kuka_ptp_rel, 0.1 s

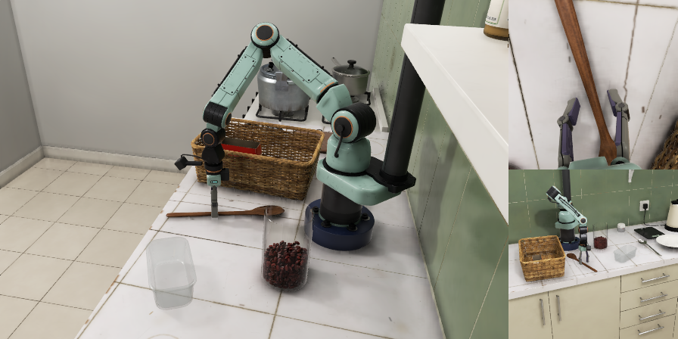R joints -100 -58 -127 121 44 11 -27, 229 -222 27, 0 0 -100, -48 -88 0, 40. Camera 695 599 634, -52 -72 -47, -82 57 3

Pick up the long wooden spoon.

PTP_REL {A1 0.00, A2 -0.39, A3 -0.07, A4 -0.28, A5 0.14, A6 -0.18, A7 -0.24}
